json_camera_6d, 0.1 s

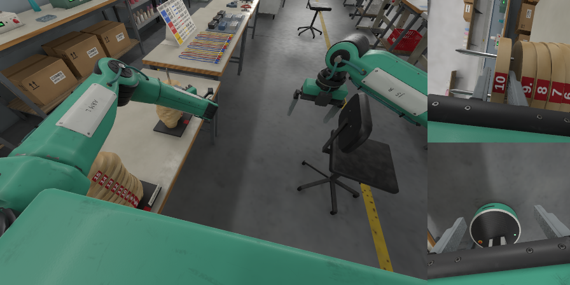R 326 -94 574, 0 60 80, 95 24 -18, 110. L -180 -254 808, -75 -53 40, 0 60 80, 26. Base. Camera 1456, 0 -60 -80
{"right": {"position": [0.326, -0.094, 0.574], "rotation": [0.301, -0.760, 0.576, 0.954, 0.242, -0.178], "gripper": 0.110}, "left": {"position": [-0.180, -0.254, 0.808], "rotation": [0.662, -0.598, 0.451, 0.000, 0.602, 0.798], "gripper": 0.026}, "base": [0.000, 0.000, 0.000]}

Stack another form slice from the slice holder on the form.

{"right": {"position": [0.325, -0.095, 0.574], "rotation": [0.301, -0.760, 0.576, 0.954, 0.242, -0.178], "gripper": 0.110}, "left": {"position": [-0.163, -0.250, 0.805], "rotation": [0.663, -0.597, 0.452, -0.006, 0.599, 0.800], "gripper": 0.026}, "base": [0.000, 0.000, 0.001]}
